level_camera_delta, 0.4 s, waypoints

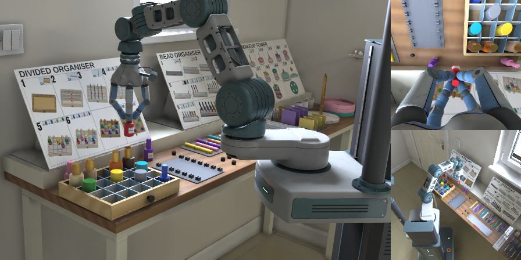R -184 413 1523, 0 100 1, -99 0 -11, 12, tips 0 -16 157, 16 0 157, 0 15 157, -15 0 157. Base. Camera 589, 1 29 96, 100 -5 0

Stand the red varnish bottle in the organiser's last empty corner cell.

R499480428500501500488t500510495i484500492m500483491r516500491 B500500500
